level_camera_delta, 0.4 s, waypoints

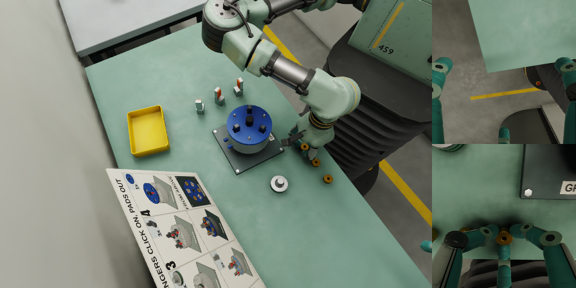R 215 673 307, 0 100 0, 4 0 100, 18, tips 0 -17 147, 15 9 146, -15 9 147. L 387 472 -29, 0 100 0, -73 0 69, 142, tips 0 82 147, 71 -41 147, -71 -41 147. Base. Camera 689, -6 90 43, 100 6 0

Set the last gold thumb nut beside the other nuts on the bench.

R500500500500500500509t500495500i504503500m496503500 L500500500500500500500 B500500500
